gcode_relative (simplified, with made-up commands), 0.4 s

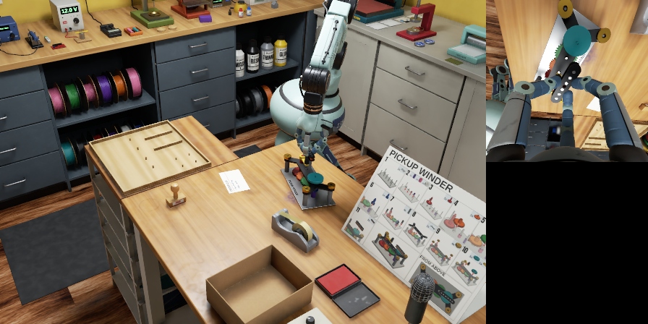R 123 -562 958, -1 -1 -100, -75 -66 2, 17, tips 0 -19 146, 12 9 145, -12 9 145. Base. Camera 605 -1838 1824, -41 72 -56, 87 50 1

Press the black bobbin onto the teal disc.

G91 G1 X0.0 Y0.0 Z0.0 A0.0 B0.0 C0.0 S1.4
M100 (base) 39.3 -35.7 0.0
